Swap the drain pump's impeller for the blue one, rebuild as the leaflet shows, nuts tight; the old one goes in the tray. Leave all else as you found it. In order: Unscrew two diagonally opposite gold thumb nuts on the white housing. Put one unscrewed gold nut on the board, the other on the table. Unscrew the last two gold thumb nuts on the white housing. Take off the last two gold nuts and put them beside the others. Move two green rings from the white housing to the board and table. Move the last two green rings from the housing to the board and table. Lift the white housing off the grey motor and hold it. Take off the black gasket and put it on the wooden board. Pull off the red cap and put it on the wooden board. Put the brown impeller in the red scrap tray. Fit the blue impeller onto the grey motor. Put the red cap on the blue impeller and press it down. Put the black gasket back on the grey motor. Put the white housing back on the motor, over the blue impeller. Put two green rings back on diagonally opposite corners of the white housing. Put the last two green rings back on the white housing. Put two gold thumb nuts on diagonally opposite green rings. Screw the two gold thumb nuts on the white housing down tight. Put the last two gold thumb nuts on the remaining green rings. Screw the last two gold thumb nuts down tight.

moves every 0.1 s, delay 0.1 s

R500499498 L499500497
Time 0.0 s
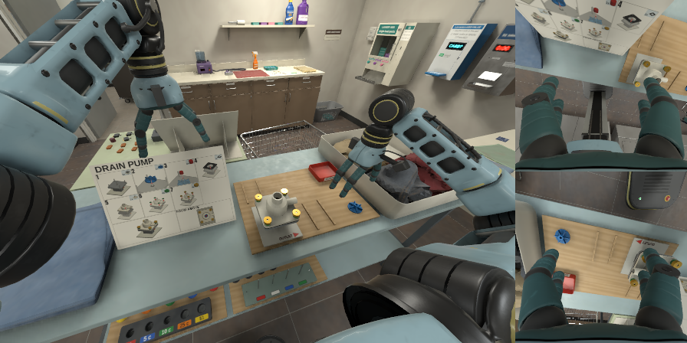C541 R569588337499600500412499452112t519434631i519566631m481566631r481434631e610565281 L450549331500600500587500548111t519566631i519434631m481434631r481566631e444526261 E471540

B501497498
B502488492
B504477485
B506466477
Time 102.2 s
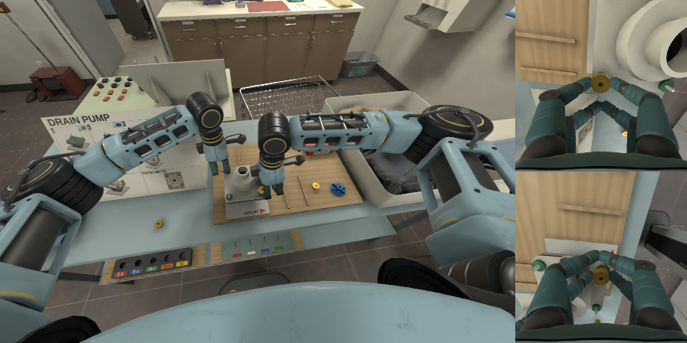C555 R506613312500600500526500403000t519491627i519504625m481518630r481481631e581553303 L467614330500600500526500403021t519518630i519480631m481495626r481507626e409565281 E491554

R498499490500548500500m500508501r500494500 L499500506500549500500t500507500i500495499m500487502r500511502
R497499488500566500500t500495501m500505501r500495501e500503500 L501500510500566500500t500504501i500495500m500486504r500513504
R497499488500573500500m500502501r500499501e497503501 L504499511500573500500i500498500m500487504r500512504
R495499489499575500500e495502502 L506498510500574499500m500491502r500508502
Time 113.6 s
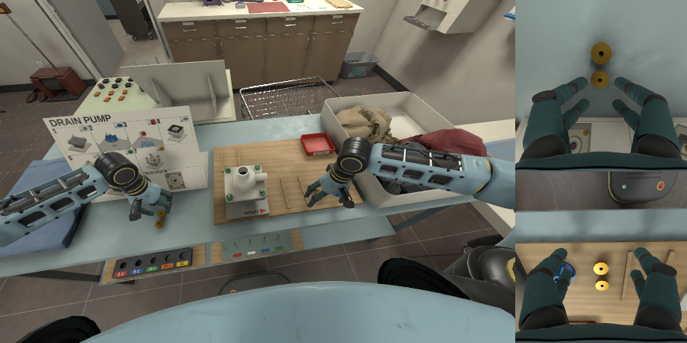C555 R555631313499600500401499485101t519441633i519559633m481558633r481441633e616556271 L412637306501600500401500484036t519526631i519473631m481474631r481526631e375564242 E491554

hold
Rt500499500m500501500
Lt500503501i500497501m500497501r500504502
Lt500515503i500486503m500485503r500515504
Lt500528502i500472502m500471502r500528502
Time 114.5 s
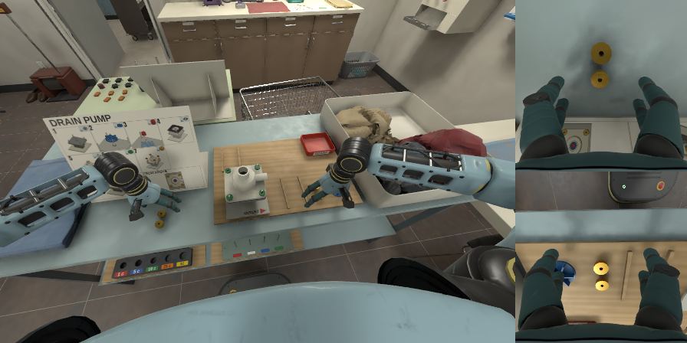C555 R555631313499600500401499485112t519434631i519566631m481566631r481434631e616556271 L412637306501600500401500484107t519562632i519438632m481438633r481562632e375564242 E491554

hold
Rt500502500i500498500m500497500r500502500 Lt500498500i500502500m500501500r500498500
R497494499500497500500t500512500i500488500m500488500r500512500 L503492501501498500500t500488500i500512500m500512500r500488500
R493487499500494500500m500488500r500512500 L508482504501495500500
R483479497500489500500t500511500i500489500m500489500r500511500e494495512 L520471510500489500500t500489499i500511499m500510499r500490499e504495517
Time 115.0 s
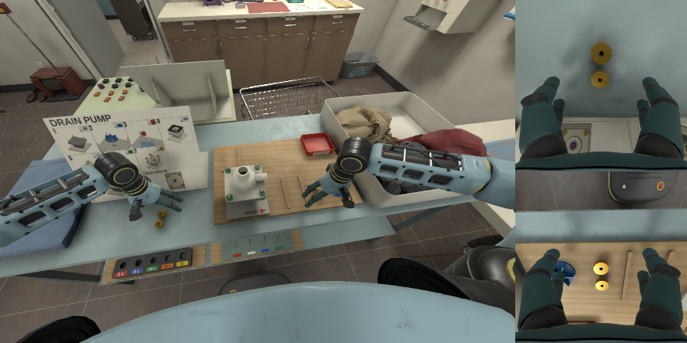C555 R555630313499600500401499485109t519438632i519563632m481562631r481437631e616556271 L413637306501600500401501484108t519562632i519438632m481437632r481562632e375564242 E491554

R472474496500485500500t500511500i500490500m500489500r500511500 L535466517500484500500t500489499i500511499m500509499r500490499
R459472495500480500500t500511497i500490499m500489498r500511498 L548465524500481500500t500488496i500511497m500510499r500490499
R449472494500478500500t500511492i500490495m500489493r500511494 L558467529500479500500t500487489i500512491m500511495r500489494
R442473493500476500500t500514484i500489489m500488486r500512487 L563469532500478500500t500482482i500516485m500512488r500487487
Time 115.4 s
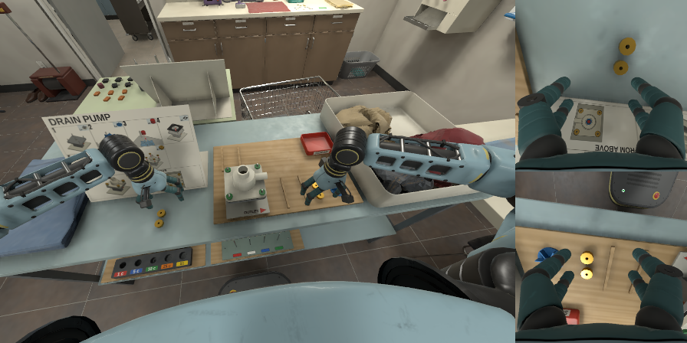C555 R547621312499600500405499469079t519454631i519549632m481548631r481452631e613553277 L423625311500600500405500468077t519546630i519452630m481451631r481549631e378562250 E491554

R439475493500475500500t500515484i500483482m500484483r500516483 L566472532500477500500t500486485i500516484m500517483r500483483
R437478493500475500500t500512487i500485484m500486485r500514485e452495545 L566475533500476500500t500490489i500513487m500514485r500486485e547499553
R437483493500475500500t500509492i500489488m500490490r500511489 L566481532501476500500t500491494i500509491m500511488r500490489e552498549
R442490493500476501500t500508496i500491493m500491494r500509494 L563487530501476500500t500491497i500508494m500508492r500492493e553497542
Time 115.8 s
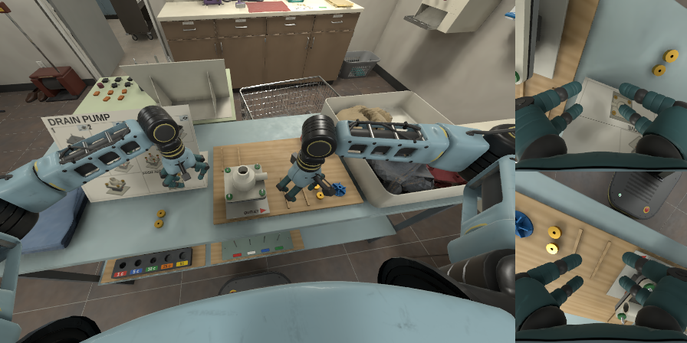C555 R526613310500600500418500443044t519471613i519531617m481531615r481469616e600553292 L445615322500600500417499444041t519528612i519471615m481469617r481531616e391563269 E491554

R449497494500478501500t500508498i500492496m500491497r500508496 L557493527501478499500t500497499i500508497m500508496r500492496e551499534
R463504495500482501500t500504499i500492498m500495498r500507498 L543501521501482499500t500499499i500500499m500501499r500499499
R478510496500488501500t500503500i500497499m500495499 L527508513502486499500t500492496i500508495m500509495r500491495
R490510497500493501500t500502499i500497498m500496498r500503498 L513510506t500498500i500502499m500503499r500497499
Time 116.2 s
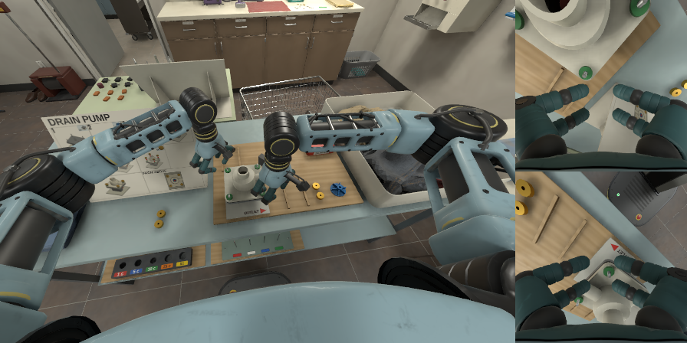C555 R508611308500600500436500423026t519480609i519522610m481521610r481479609e583552302 L465612332500600499435499424026t519521609i519478609m481477610r481523610e409563282 E491554

Rt500501500i500498500m500499500r500501500 L505506502501496500500t500494496i500513493m500513493r500488493
R499502499m500499500 L501502500t500502502i500500502m500501502r500500502
Lm500499502r500501502
hold
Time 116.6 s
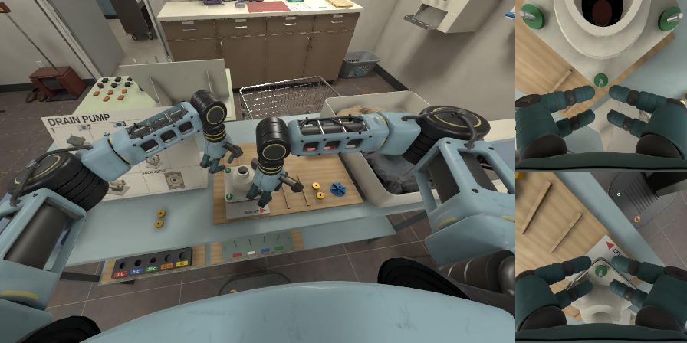C555 R506613308500600500441500419021t519481609i519519609m481519609r481481609e581554303 L468615334500600500441500419013t519516607i519486605m481485606r481515606e412564283 E491554

hold
hold
R499507499 L498506500501500499500
R499515499 L498512500
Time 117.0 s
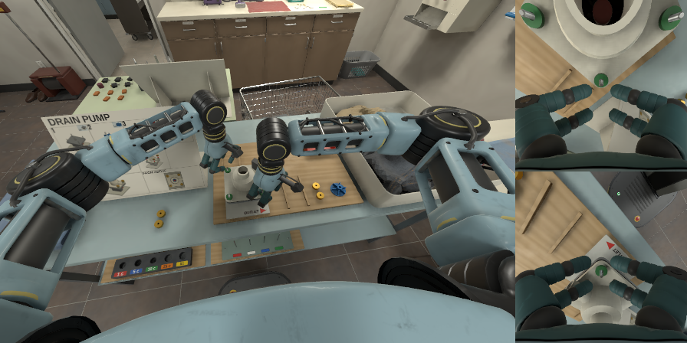C555 R506614308500600500441499419021t519481609i519519609m481518609r481481609e581554303 L468615334500600500441500419020t519518609i519482609m481482609r481518609e412564283 E491554

R499519499 L498515500
R500516499 L499513500
R501512499 L499510499
R500508498 L499507498
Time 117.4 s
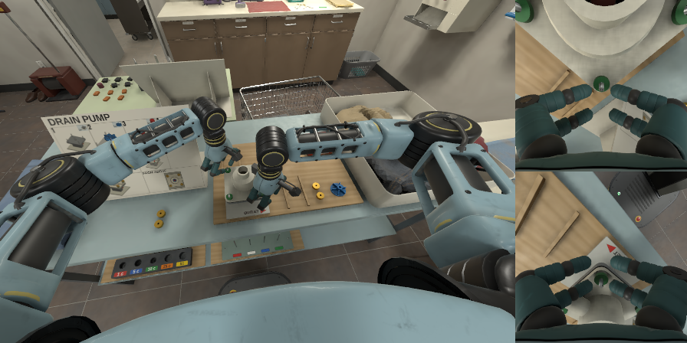C555 R505619308500600499441499419021t519481609i519519609m481518609r481481609e581556303 L468620335501600500441501419020t519518609i519482609m481482609r481518609e412566282 E491554

R500504499 L499504498
hold
hold
hold
Rt500504500i500496500m500497500r500503500 L501501499t500496500i500503500m500503500r500497500
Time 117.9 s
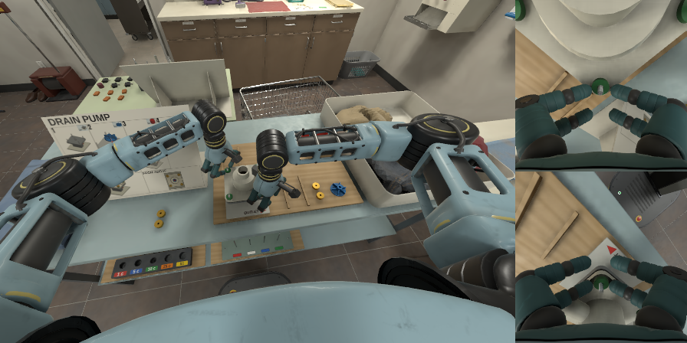C555 R505621308500600500441499419021t519481609i519519609m481518609r481481609e581557303 L467621335500600501441501419020t519518609i519482609m481482609r481518609e411567282 E491554

Rt500505500i500495500m500495500r500505500 Lt500495500i500505500m500505500r500495500
Rt500505500i500495500 L501501499500500501500t500495500i500505500
Rt500505500i500495500m500500501r500500501 Lt500501500i500499500m500505500r500495500
Rt500505500i500495500m500501500r500499500 Lt500502500i500498500m500505500r500495500
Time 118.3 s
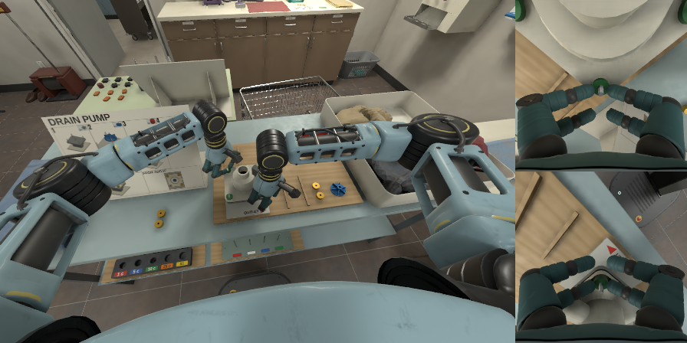C555 R505621308500600500441499419011t519486609i519514609m481514609r481485609e581557303 L468621335500600501441500419012t519514609i519485609m481486609r481514609e412567282 E491554

R500500499t500505500i500495500m500502500r500498500 Lm500505500r500495500
Rt500505500i500495500 Lm500505500r500495500
Rt500505500i500495500 Lm500505500r500495500
Rt500500499i500499499m500499500r500501500 Lm500505500r500495500
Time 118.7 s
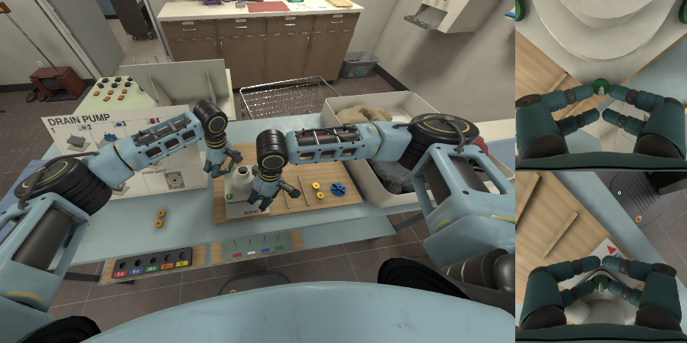C555 R505621308500600500441499419000t519493609i519508609m481516609r481484609e581557303 L468622335500600500441500419015t519515609i519484609m481491609r481508609e412567282 E491554

Rt500500498i500498497m500496498r500504498 Lt500499500i500501500m500501499r500500499
Rt500501498i500497497m500495498r500505498 Lt500497499i500504498m500502497r500498497
hold
Li500504498m500503498r500497498
R500500499
R500499499m500497499r500503499 L500498499t500498499
R500497499 L500496498
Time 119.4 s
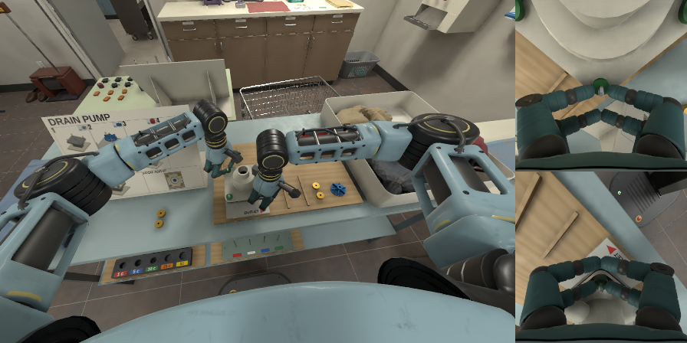C555 R505621308499600500441499419000t519493608i519506608m481513608r481486608e581557303 L468622335500600500441500419012t519514608i519485608m481494608r481506608e412567283 E491554

R500493499 L500493498i500502500
R500491499 L500491498i500503500
R500489499 L500488498i500503499
R500489499 L500487499r500497499
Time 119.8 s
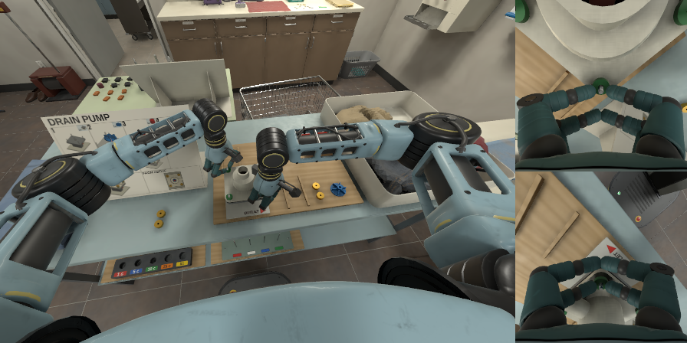C555 R505619307500600500441499419000t519493608i519506608m481513608r481486608e581556303 L468620334500600501441500419010t519513608i519486608m481494608r481507608e412566282 E491554

R500489499t500502499 L500488499
R500490499 L500489499
L500492499i500503498m500503498r500497498
R499496499 Lt500498500
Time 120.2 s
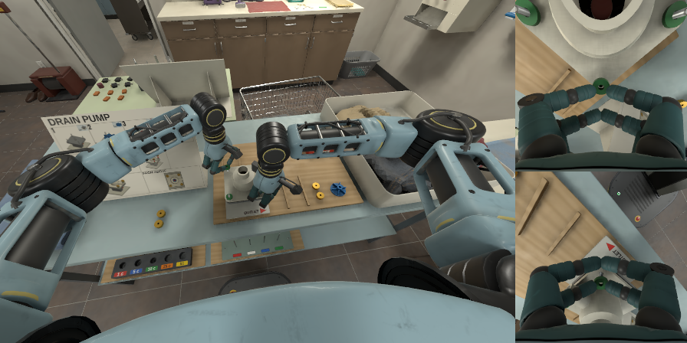C555 R505616308500600500441499419000t519494608i519506608m481513608r481486608e581555303 L468616334500600501441500419010t519513608i519486608m481494608r481506608e412564283 E491554

hold
Ri500497498
Lt500498499
R500499500500501500500 L499499499500501500500i500504498m500504498
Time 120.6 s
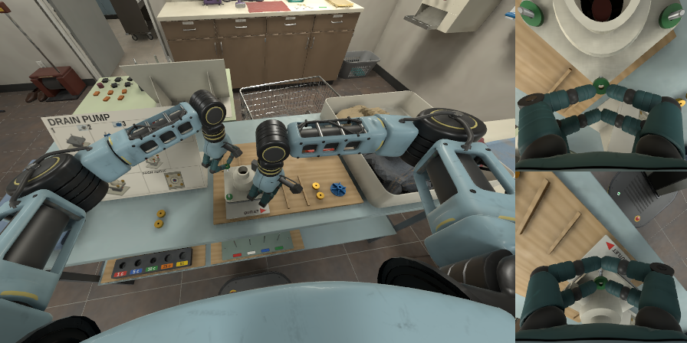C555 R505615308500600500441499419000t519494608i519506608m481513608r481486608e581555303 L468615334500600500441500419010t519513609i519487608m481494608r481506608e412564283 E491554

R501494501500503500500 L499494498500502500500
R502489503500505500500 L497489496500505500500
R505486511500509500500 L491488491500509500500
R508488520500514500500 L484492486500513500500
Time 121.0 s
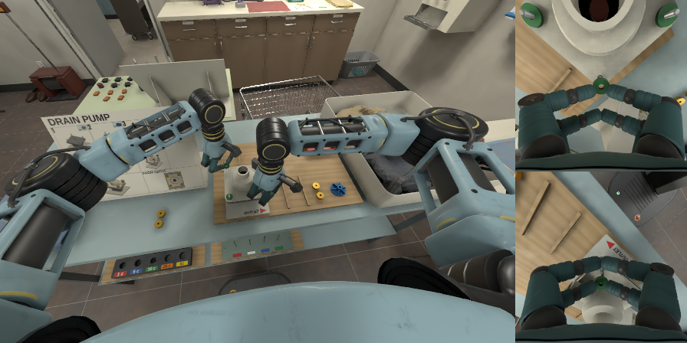C555 R505613308499600499439499421000t519494608i519506608m481513608r481486608e581554303 L467613334500600500439500421010t519513609i519487608m481494608r481506608e411563283 E491554

R512493531500518500500 L476499480500518500500
R516499538501521500500e508496497 L469506475499521500500e467500480
R519505544501523500500 L465512471499522500500e463500475
R520510547501523500500 L463517469499522500500
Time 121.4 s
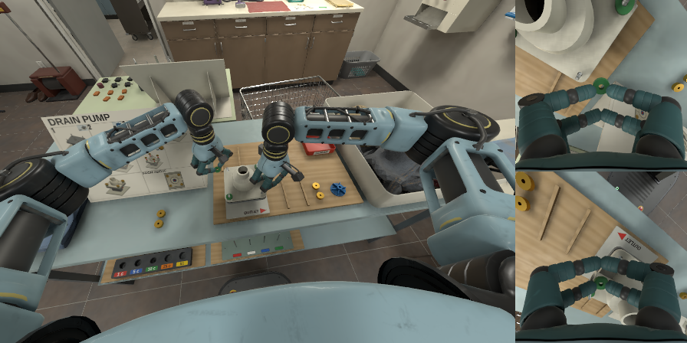C555 R509610318499600499425499434000t519494608i519506608m481513608r481486608e584553302 L460612329500600501425501434010t519513609i519487608m481494608r481506608e403563278 E491554

R520516548501523500500 L462523468499523500500
R520522548501523500500 L462529468499523500500
R519532545501523500500 L464536470499523500500
R518540541501522500500 L468542473499522500500
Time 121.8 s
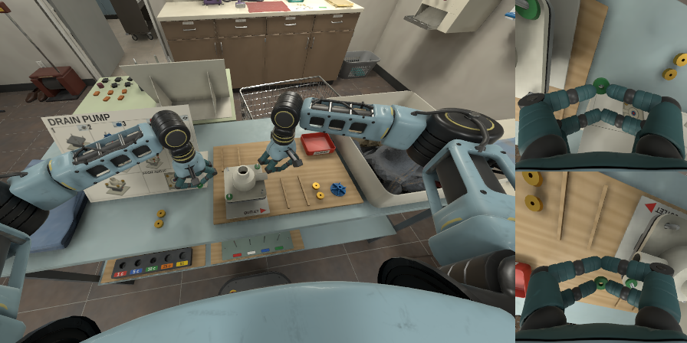C555 R516615334499600499410499457000t519494608i519506608m481513608r481486608e585554302 L447619318500600501410501456010t519513609i519487608m481494608r481506608e390564267 E491554

R514548533501519500500 L474546478499519500500
R511550524501515500500 L481546483500516501500
R507544513501510500500e488516502 L489540488500511501500
R504535505501506500500 L494533493500507500500
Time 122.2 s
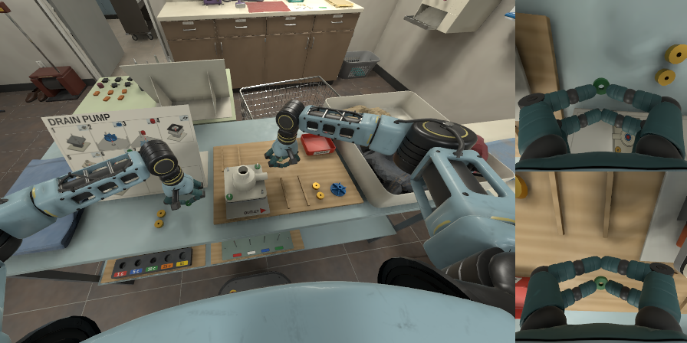C555 R521630347499600499402499480000t519494608i519506608m481513608r481486608e581561302 L438635311501600500402501479010t519513609i519487608m481494608r481506608e384568258 E491554

R501524500 L498523496500503500500
R500516499 L500515498
R499508499501500500500
R500503499
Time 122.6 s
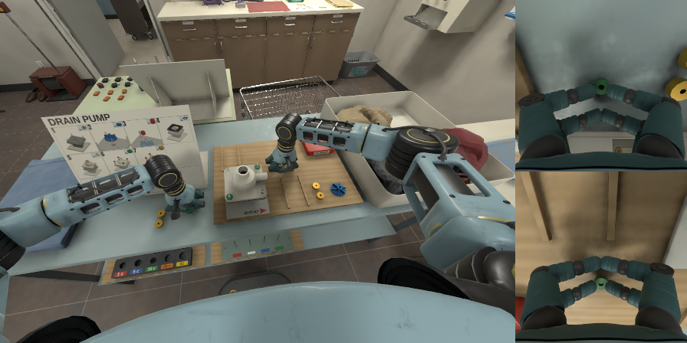C555 R522641348499600499401499485000t519494608i519506608m481513608r481486608e579564302 L436644309500600500401500485010t519513609i519487608m481494608r481506608e384571256 E491554

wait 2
R500500499
Li500503498m500503498
Rt500499500i500500499m500499499r500501499 Lt500499499i500501499m500501499r500499499
Rt500493501i500506500m500502500r500498500 Lt500501500i500499500m500499500r500501500
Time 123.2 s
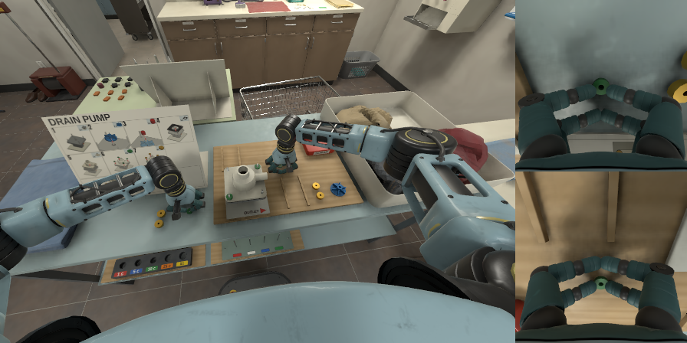C555 R522642348499600500401499485000t519494608i519506608m481513608r481486608e579565302 L436645309500600500401500485010t519513608i519487608m481494608r481506608e384571257 E491554

Rt500489501i500511501m500505501r500496501 Lt500503500i500497500m500497500r500503500
Rt500490501i500511501m500506501r500495501 Lt500505500i500495500m500495500r500505500
Lt500508501i500493501m500489500r500510500
Lt500503500i500497500r500509500
